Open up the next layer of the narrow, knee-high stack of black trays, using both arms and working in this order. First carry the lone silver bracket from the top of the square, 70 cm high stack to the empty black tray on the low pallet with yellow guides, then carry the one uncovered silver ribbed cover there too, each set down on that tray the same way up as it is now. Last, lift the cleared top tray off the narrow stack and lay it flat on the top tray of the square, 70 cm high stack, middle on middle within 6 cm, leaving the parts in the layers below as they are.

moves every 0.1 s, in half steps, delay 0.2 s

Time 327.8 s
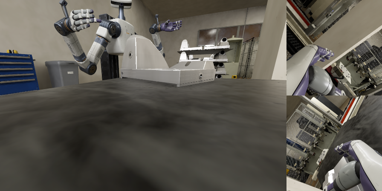C514 R446450402600497505505509401096t515488623i521606624m504606625r487607622l472604602e395505486 L567414529533502406406501467096t515512623i521394624m504394625r487393622l472396602e550478612

hold
B500498500
B500491501
B500483501
B500473501
B500465502
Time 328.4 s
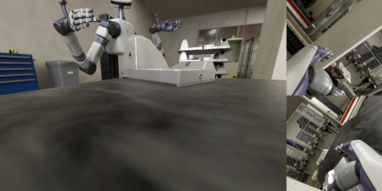C514 R446450401600498505506508401096t515488623i521606624m504606625r487607622l472604602e394505485 L566414528533502406406501467096t515512623i521394624m504394625r487393622l472396602e549478611

B500458503
B500452503
B500445503
B499440504
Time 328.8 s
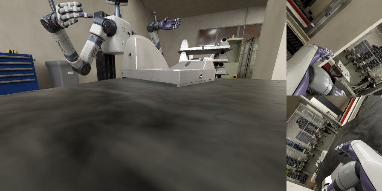C514 R440450386600498506506509401096t515488623i521606624m504606625r487607622l472604602e389505472 L560414513534502406406501466096t515512623i521394624m504394625r487393622l472396602e543478598

B499436504
B499432504
B499430504
B499430504
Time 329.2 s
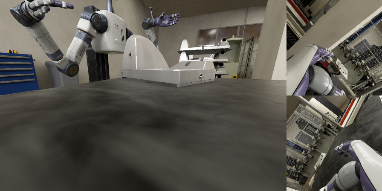C514 R431450362600498507507509401096t515488623i521606624m504606625r487607622l472604602e379505448 L549414490535502406406501465096t515512623i521394624m504394625r487393622l472396602e532478576

B498430504
B498431504
B499432504
B498437504
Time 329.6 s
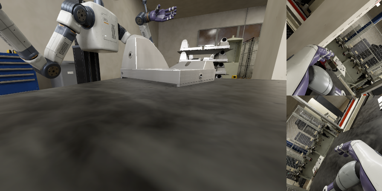C514 R421450334600498508509509401096t515488623i521606624m504606625r487607622l472604602e368505420 L537414464536502407407501464096t515512623i521394624m504394625r487393622l472396602e519478550

B497441504
B498446503
B499451503
B498460503
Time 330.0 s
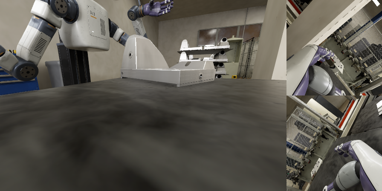C514 R412450309600497510510509401096t515488623i521606624m504606625r487607622l472604602e358505394 L526414441537502407407501463096t515512623i521394624m504394625r487393622l472396602e507478526

B498467502
B499475501
B499483501
B500492501
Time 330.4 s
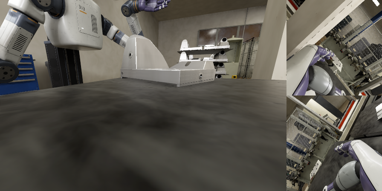C514 R406450294599497510510509401096t515488623i521606624m504606625r487607622l472604602e351505376 L520414426538502408408501462096t515512623i521394624m504394625r487393622l472396602e500478509

hold
hold
hold
hold
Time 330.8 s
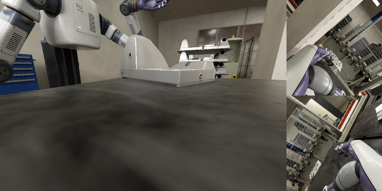C514 R405450291599498510511509401096t515488623i521606624m504606625r487607622l472604602e349505372 L519414423538502408408501462096t515512623i521394624m504394625r487393622l472396602e498478505

hold
hold
hold
R523504500508500502500 L504510512499498509500
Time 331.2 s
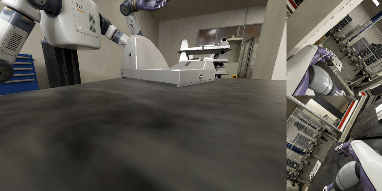C514 R405450291599498510511509401096t515488623i521606624m504606625r487607622l472604602e349505372 L519414423538502408408501462096t515512623i521394624m504394625r487393622l472396602e498478506

R550510503517502503500 L508520526499498521500
R577512505526502507500 L514532539500496531500
R591514504530504509500 L517538545499496537500
R598516504533504511500e507490455 L517540548499494539500e491508518
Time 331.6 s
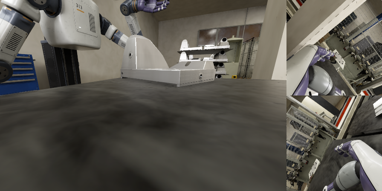C514 R412452291600498510510516402096t515488623i521606624m504606625r487607622l472604602e349505372 L520417427539505408408493461096t515512623i521394624m504394625r487393622l472396602e497479506

R601518503534504509500 L516540550499494539500e493506519
R603518505536504510500 L518542551499494539500e491508518
R601520503536504510500 L519542549499494539500e491508518
R599518507534504509500 L519540549499494539500e496494537
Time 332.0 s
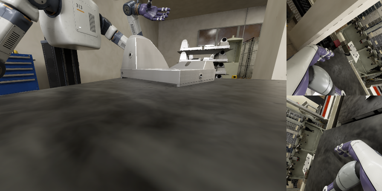C514 R432455292600503508506540408096t515488623i521606624m504606625r487607622l472604602e350503364 L523425437540514409415468458096t515512623i521394624m504394625r487393622l472396602e495481510

R598520509534504509500 L518540551499494539500e496482561
R590520518536504510500 L520542552499494539500e493474576
R579522528536504510500 L520540552499494539500e490470581
R566526541535506512500 L518540551501496540500e486468583
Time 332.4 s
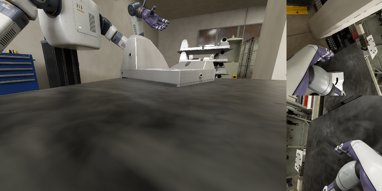C514 R452459294599508506500561421096t515488623i521606624m504606625r487607622l472604602e358500350 L527434447538524411429445455096t515512623i521394624m504394625r487393622l472396602e494481517

R556528553533506511500 L518540551499496539500e480466582
R550528564532506513500 L518542551498494541500e476464581
R548530567534506514500 L520542552498494541500e473460578
R547530569534506514500 L521542550499496539500e470456575
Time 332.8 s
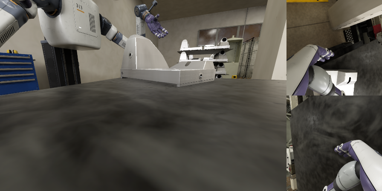C514 R466465303599515505492578438096t515488623i521606624m504606625r487607622l472604602e366497341 L531443458533533412449427454096t515512623i521394624m504394625r487393622l472396602e491475534

R544532569535506512500 L521540550499496539500e472462560
R546530570535506512500 L518542551499494539500e475462553
R546530570532506513500e541486476 L518542551499494539500e478472540
R547530569532506513500e526472465 L519548549499494539500e480478532
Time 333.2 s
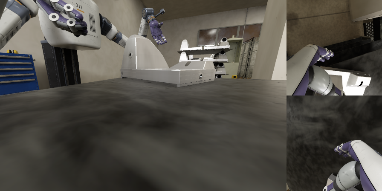C514 R475471317597522505481589459096t515488623i521606624m504606625r487607622l472604602e376496338 L534452468526541412474416453096t515512623i521394624m504394625r487393622l472396602e485467549

R545534568535506512500e534480476 L517558545498496538500e477478533
R547540569534504509500e551506505 L510580534495496532500e466494533
R552544567531502507500e554524526 L500600519491494523500
R555548560523498500500e542530535 L492606502489494510500
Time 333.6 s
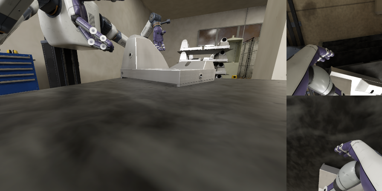C514 R484478331595529506472594482096t515488623i521606624m504606625r487607622l472604602e384493333 L537463478517545412499411454096t515512623i521394624m504394625r487393622l472396602e480462556

R552548546515496495500e522530537 L487598490491496504500e455550505
R545546534508496491500 L487584487491498499500e461550499
R536538525505496491500 L490566489494498499500
R521524515504496493500 L494540494497498498500
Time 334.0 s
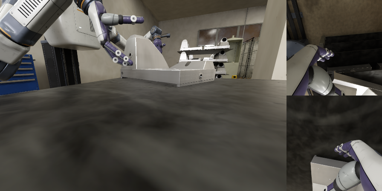C514 R495488343595528511472596495096t515488623i521606624m504606625r487607622l472604602e392499339 L536483478517540410508408461096t515512623i521394624m504394625r487393622l472396602e471468560

R507510504
L498502499
hold
hold
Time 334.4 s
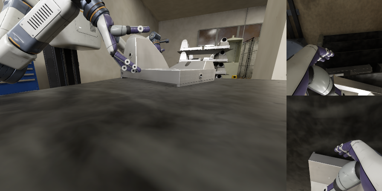C514 R499492346596524514476597497096t515488623i521606624m504606625r487607622l472604602e393502343 L535490477518537409507407463096t515512623i521394624m504394625r487393622l472396602e466473560

R515506498499500494500
R532514498500500488500
R542524500503500483500
R545526499503500480500
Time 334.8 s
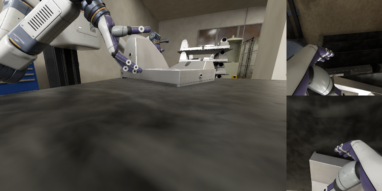C514 R501493345597522514479598497096t515488623i521606624m504606625r487607622l472604602e393502344 L535490476518537409507407463096t515512623i521394624m504394625r487393622l472396602e466473560

R540522499502500482500
R535518500501500487500
R530510504501498491500 L498504499497498501500
R530504509500496496500 L499508497
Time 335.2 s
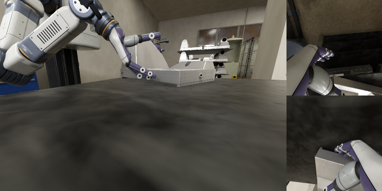C514 R509497345599509514491600498096t515488623i521606624m504606625r487607622l472604602e393505348 L535490476518537409507407463096t515512623i521394624m504394625r487393622l472396602e466473560

R533500515500494500500 L498514496496496500500
R538500519500492500500 L499516497496496500500
R548500525501492498500 L498518499494496499500
R557502530504490498500r497495502 L501522498494496499500
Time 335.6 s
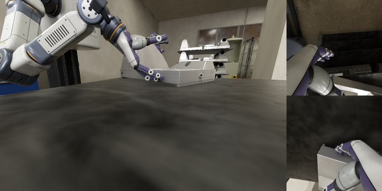C514 R515498347598508517492600498096t515488623i521606624m504607625r490611620l472604602e397505350 L534492476520535409508406466096t515512623i521394624m504394625r487393622l472396602e465474560

R560500532504490498500r497494503e551498517 L499526497494494499500
R561500535503490495500m498498501r496492503 L499526497494494499500
R558498536504490493500m497497501r494491503 L498524499494494499500
R556498535507488493500r493489504 L498522499494496499500
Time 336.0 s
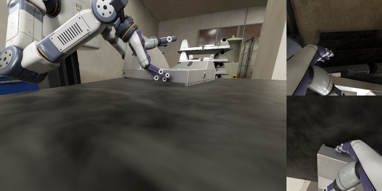C514 R523498350597510524490599496096t515488623i521606624m506608625r492612619l472604602e405503349 L534496475524531408508405470096t515512623i521394624m504394625r487393622l472396602e462476560

R556498535509488494500m496497501r492488504 L499520497494496499500
R553498535506488494500m497496501r494487504 L499520497494496499500
R545496530505488496500m498497501r494487504 L498518499494496499500
R535494526505490496500m500499500r494487504 L498514499496496500500
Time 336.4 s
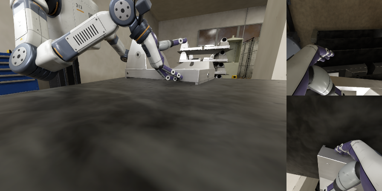C514 R533498355594509532492600495096t515488623i521606624m503606625r490611620l472604602e414501350 L534500474527527408507404474096t515512623i521394624m504394625r487393622l472396602e458479560

R523494519m501501500r494486504 L500508500
Rr494485504
hold
Rr495487503
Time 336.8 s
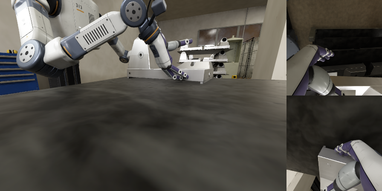C514 R538498358592509538492600495096t515488623i521606624m503605626r488609621l472604602e420499351 L533502474529525407507403476096t515512623i521394624m504394625r487393622l472396602e456481560

hold
R510494513507498497500r496487503 L498504499498498499500
R516494519507496497500r496487503 L493512496496496500500
R526494526507492497500r496486503 L486520492492492498500
R534496533505490496500 L484524488492490498500
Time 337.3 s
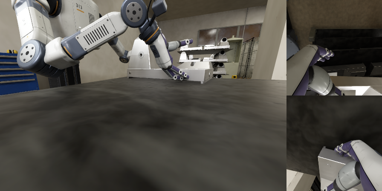C514 R538498358592509538492600495096t515488623i521606624m504606626r487608621l472604602e420499351 L533502474529524408507403477096t515512623i521394624m504394625r487393622l472396602e455481560

R536496534505490496500 L482526487492490498500
R536496534507492497500r496487503 L484526488492490498500
R533496534507492497500 L486524489492492498500
R529496532507494497500r497488503 L489520491492492498500
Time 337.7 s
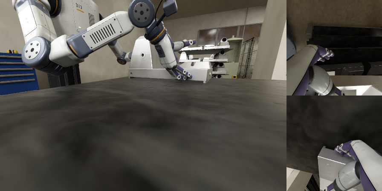C514 R543498361589509544492600494096t515488623i521606624m504606626r487606622l472604602e425496351 L530506471535519408507402482096t515512623i521394624m504394625r487393622l472396602e450485559

R524496526507496497500 L491514495
R514494520
hold
Rr496490502
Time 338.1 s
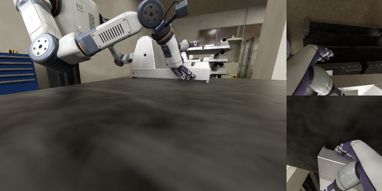C514 R547499365587510548492599494096t515488623i521606624m504606626r487605622l472604602e430494352 L528510469540514410506401487096t515512623i521394624m504394625r487393622l472396602e444489557

hold
hold
Rr496491502
hold
L501502503
hold
Rr496492502
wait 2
R488496519504498498500 L488502497493496496500
R470498526502496501500e480516506 L475504491485494493500
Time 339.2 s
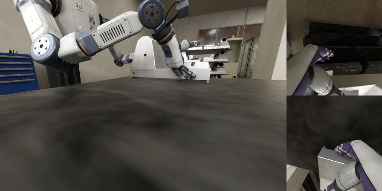C514 R547498365587510549492600494096t515488623i521606624m504606626r487606622l472604602e430494352 L528510469540514410506401487096t515512623i521394624m504394625r487393622l472396602e444489557

R450500532501494506500r496493502e470520503 L459506487480494490500
R440502533499494509500r496496502e464520497 L455504482477492488500
R435504530498492511500r497498501e460518492 L464504471477492488500
R431506528495492511500r498501500 L477502458479492489500
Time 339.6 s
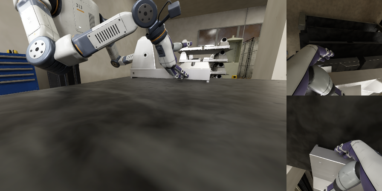C514 R540498369585513551490599492096t515488623i521606624m504606626r486601623l472604602e426496352 L522511467544503410501400497096t515512623i521394624m504394625r487393622l472396602e436492556

R434504523496492510500r500505499 L492502453484494492500
R441504520496492510500r501506498 L500500453487496494500
R453504516498494508500r502505498 L506500459491498495500
R464504513496496507500 L507498466493498496500
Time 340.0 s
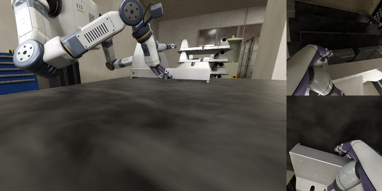C514 R527499374581520555484598488096t515488623i521606624m504606626r484602623l471605602e418499350 L518510459548488413494401511096t515512623i521394624m504394625r487393622l472396602e426498550

R479502508r502502499 L503490480
R492500502499498502500 L500478493
L500468500
L502462501
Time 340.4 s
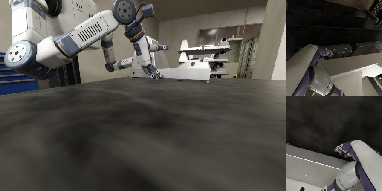C514 R520500376579524556480597486096t515488623i521606624m504606626r487607622l472605602e414500348 L519509453549483414491401515096t515512623i521394624m504394625r487393622l472396602e426503544

R500500500 L501458498
L501448498
L502436497497498498500i499507503
L502430497i499511504r500507503
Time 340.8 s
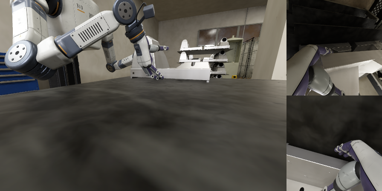C514 R521501376579525557480597486096t515488623i521606624m504606626r487607621l472605602e414500348 L520504453549484414493401514096t515512623i522387621m504392625r487388620l471391599e427503544

L503436495i498513505m500503501r501508503l501506504
L506438494i498515506r501509503l501507504
L504444493i498516506r501510503l501508505e533506485
L502448492i498519507m500503501r501510503e524516472
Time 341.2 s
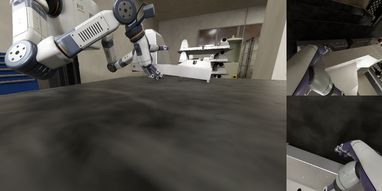C514 R521500376579525557480597486096t515488623i521606624m504606626r487607621l472605602e414500348 L520495453549482415491402515096t515512623i522385620m504392625r487388620l471390599e430503544

L501462494i498520507r501509503l501508504e517514473
Li498521507l501508504
Li498522507m500499500l501508504
Li498522507l501508504
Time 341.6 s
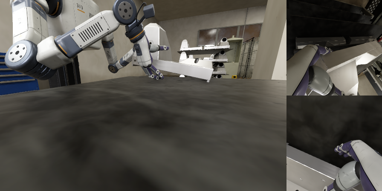C514 R521500376579525557480597486096t515488623i521606624m504606626r487607621l472605602e414500348 L521489453549483415491401515096t515512623i522388622m504395626r487393621l471395601e433504540

Li498523506l502507504
Ll502507504
Li499522506
R493496500 Lr500504501
Lr500503501
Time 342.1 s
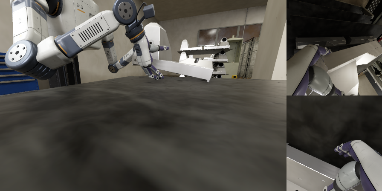C514 R521500376579525557480597486096t515488623i521606624m504606626r487607621l472605602e414500348 L521489453549483415492402515096t515512623i521393624m504394626r488395622l472396602e433505540

R494496499 Li499522505r500502501
Lr500501501l501506503
Li499522505r500501501l501505502
Lr500501500
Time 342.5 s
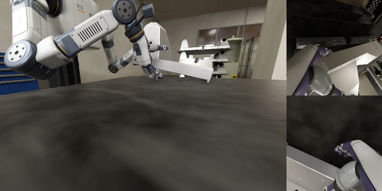C514 R520500376579525557480597486096t515488623i521606624m504606626r487607621l472605602e414500348 L521489453549483414492401515096t515512623i521394624m504394626r488395623l472397603e433504540

Li499520505r500501500
Li498519505l502504502
R499498502501500498500 Li498519505r501500500
R505498510504498493500 Lr500499500
R512500522508496491500 Lr500498499
R520502529510494487500e507514528 Ll501503501
R524500534511492486500
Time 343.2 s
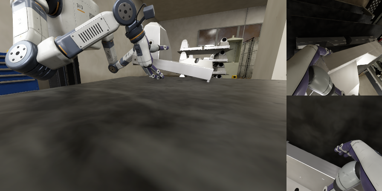C514 R521500378579522558483598487096t515488623i521606624m504606626r487607621l472605602e414500348 L521489453549483414492401515096t515512623i521393624m504394626r488395622l472397603e433504540

R524500534511494486500 Ll501502501
R521500531509494485500 Ll502502501
R517500527507494488500 Ll502501501
R512498519506496490500 L498486496i499520505
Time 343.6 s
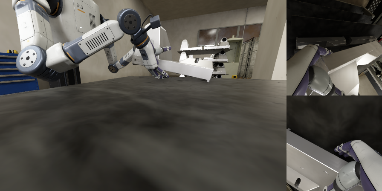C514 R527500385577510562492599494096t515488623i521606624m504606626r487607621l472605602e415502354 L521489453549483414492401515096t515512623i521393624m504394626r488393622l472397603e433504540

R504498509 L498496496
R497498501504500498500 L495508497
R496498500502500497500 L492518498
R497498498502500497500 L492522498
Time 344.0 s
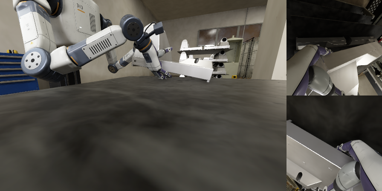C514 R529500388576503565498600498096t515488623i521606624m504606626r487607621l472605602e416504356 L521491453549483415492401515096t515512623i521392623m504394626r488393621l472395602e432505540

R497492498502500497500 L492528498i499520505
R498490499502500497500i500497501 L495532497
R499486502502500497500i500495502m501505499l500496503 L495536497
Ri500494502m501506498 L496540500i499514503l501503502
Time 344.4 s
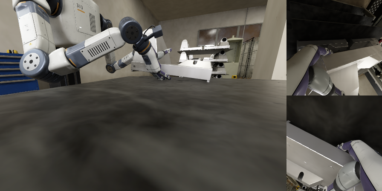C514 R529502388576501565499600499096t515488623i521609623m503602627r487607621l472609599e415504357 L520498453549482415491402516096t515512623i521396625m504394626r488393621l472395602e428505540

R501486503504502498500m501507498l499493505 L494540499i499513503
Ri500493503m502507497l499492505 L494540499i499512502l500502501
R501488503504502498500i500494502m502508497l499490506 L494538499i499511502
Rm502508497l498491506 L496534507503502502500i498510502
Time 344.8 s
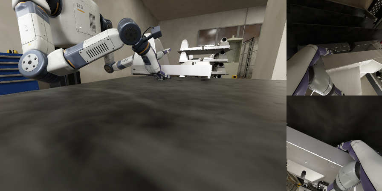C514 R528501387576498565502600500096t515488623i521606624m503603626r487607621l472610598e413505357 L520506454549482415491402516096t515512623i521398625m504394626r488393621l473397603e424505540

R502490504504500500500i500497501m501509497l498489506 L507528530507510507500i498506502l499497499
Rl498490506 L523516554510518506500i499500500l499495498
Ri500499500 L537508574513526506500i501489498
R502492504l498488506 L548504567514532504500i501486496
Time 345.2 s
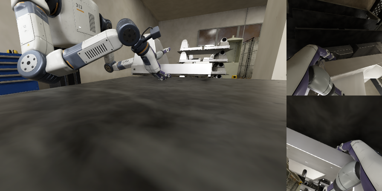C514 R528501387576496565504600501096t515488623i521604625m504605625r487607621l472607601e413505357 L521511457546485412493401514095t515512623i520409628m504394626r488393621l473399604e424504542

Ri500499500m501508498l498489506 L566500531514536499500i501487497
Rl498489506 L582498489510538495500
Rl498491505 L589498463508538491500
Rl498490505 L589498454509538489500
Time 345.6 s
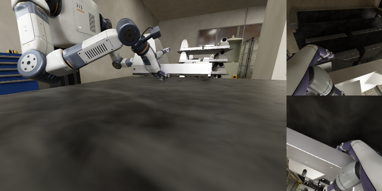C514 R528501387575497565504600501096t515488623i521603625m504606625r487607621l472605602e413505357 L531512466525493403496400506096t515512623i520398625m504394626r488393621l473397603e440495551

Rl498488506 L588498448509536489500
Ri500502500 L578496442506532490500
Rl498488506 L549494427504526490500
L522494418501518494500
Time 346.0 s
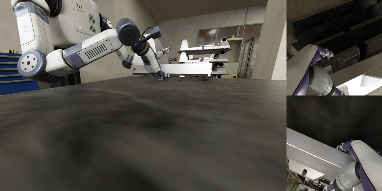C514 R528501387576496565504600501096t515488623i521603625m504606626r487607621l472605602e413505357 L548512456498498400490401503096t515512623i521396625m504394626r488393621l473397603e466494540

Ri500500499 L504494418499512494500
Ri500499500l499488506 L498494431498506496500
Ri500501500m502508497 L494496445499504497500
Ri500501500l499488505 L496496460499502497500
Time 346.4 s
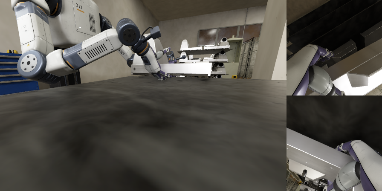C514 R528501387576496565504600501096t515488623i521605624m504606626r487607621l471604603e413505357 L552511440485498401485401504096t515512623i521396625m504394626r488393621l473397603e479493525

Rl499490504 L496500479498502499500
Rl498491503
hold
Rl498494503
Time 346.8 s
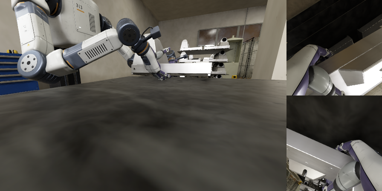C514 R528501387576496565504600501096t515488623i521606624m504606625r487607621l471602603e413505357 L551511433484497401484401505096t515512623i521396625m504394626r488393621l473397603e481493520

hold
Rm501507498l499489505
Rl499492504
Rl499487506 L499498502
Rl499492504
Ri500499501l499488505
Rl499491504
Rl499488505
Rl499493503
